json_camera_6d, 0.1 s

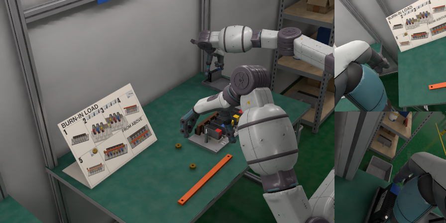R 278 -243 2422, -1 86 51, 76 -33 57, 78, tips 21 -9 153, 21 124 154, 9 54 93. L 133 71 1289, 4 84 54, 93 17 -32, 119, tips 21 14 152, 30 -130 154, 6 -130 154. Base. Camera 1176, -3 -84 -54
{"right": {"position": [0.278, -0.243, 2.422], "rotation": [-0.655, -0.394, 0.644, 0.755, -0.327, 0.568], "gripper": 0.078, "thumb": [0.021, -0.009, 0.153], "index": [0.021, 0.124, 0.154], "middle": [0.009, 0.054, 0.093]}, "left": {"position": [0.133, 0.071, 1.289], "rotation": [0.360, -0.514, 0.779, 0.932, 0.166, -0.321], "gripper": 0.119, "thumb": [0.021, 0.014, 0.152], "index": [0.030, -0.130, 0.154], "middle": [0.006, -0.130, 0.154]}, "base": [0.000, 0.000, 0.000]}

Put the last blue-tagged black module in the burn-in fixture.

{"right": {"position": [0.279, -0.236, 2.427], "rotation": [-0.655, -0.396, 0.643, 0.755, -0.327, 0.568], "gripper": 0.078, "thumb": [0.021, -0.009, 0.153], "index": [0.021, 0.124, 0.154], "middle": [0.008, 0.054, 0.093]}, "left": {"position": [0.133, 0.071, 1.288], "rotation": [0.360, -0.514, 0.779, 0.932, 0.166, -0.321], "gripper": 0.119, "thumb": [0.021, 0.014, 0.152], "index": [0.030, -0.130, 0.154], "middle": [0.006, -0.130, 0.154]}, "base": [0.000, 0.000, 0.000]}
